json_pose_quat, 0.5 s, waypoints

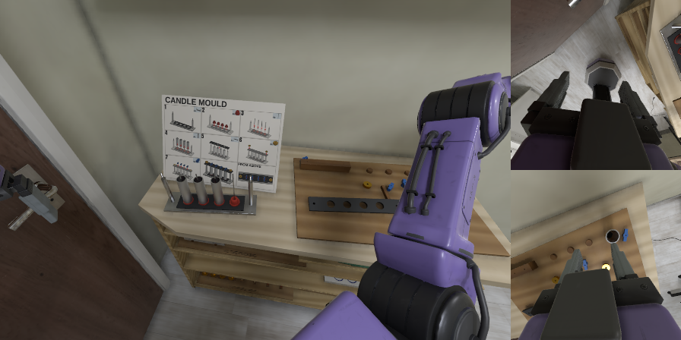R 243 -859 1007, 21 -26 -94, -78 -62 -1, 55. L 512 186 1106, 0 0 -100, 0 -100 0, 94. Base. Head -34 43. Camera 119 -46 1426, 60 -41 -69, -56 -83 0
{"right": {"position": [0.243, -0.859, 1.007], "rotation": [0.071, 0.887, -0.429, 0.154], "gripper": 0.055}, "left": {"position": [0.512, 0.186, 1.106], "rotation": [0.000, 1.000, 0.000, 0.000], "gripper": 0.094}, "base": [0.000, 0.000, 0.000], "head": [-0.595, 0.757]}

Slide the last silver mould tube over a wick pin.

{"right": {"position": [0.226, -0.902, 0.991], "rotation": [0.084, 0.861, -0.478, 0.153], "gripper": 0.050}, "left": {"position": [0.511, 0.186, 1.106]}, "head": [-0.588, 0.757]}
